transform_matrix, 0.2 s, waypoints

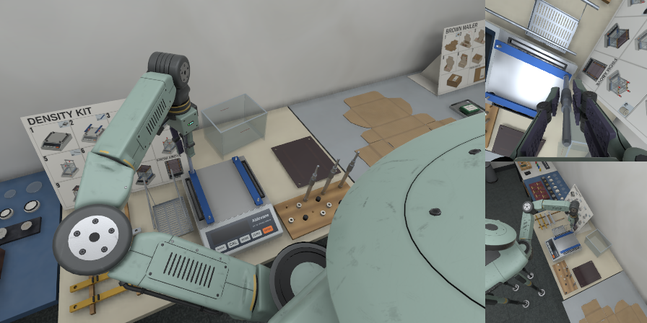R 699 -25 1011, 0 0 -100, 98 19 0, 21. Base. Camera 207 156 1542, 51 -40 -76, -60 -80 1
matrix: -0.194 0.981 0.002 0.699 0.981 0.194 0.002 -0.025 0.001 0.002 -1.000 1.011; gripper: 0.021
base: 0.000 0.000 0.000

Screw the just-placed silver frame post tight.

matrix: 0.308 0.951 0.002 0.700 0.951 -0.308 0.001 -0.025 0.001 0.002 -1.000 1.009; gripper: 0.009
